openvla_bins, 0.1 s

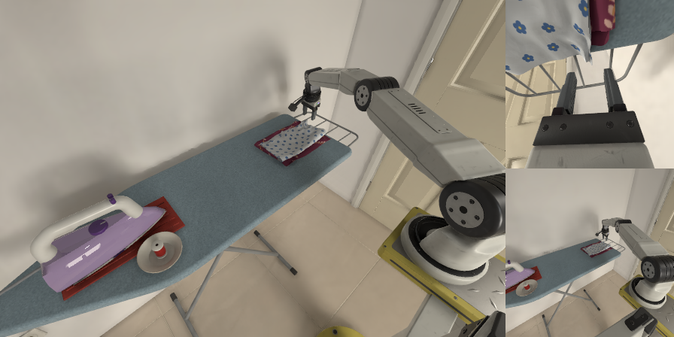R 245 -234 1020, 10 56 82, -66 -58 48, 36. Camera 1452, 0 -73 -68

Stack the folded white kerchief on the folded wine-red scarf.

129 122 114 124 132 134 163
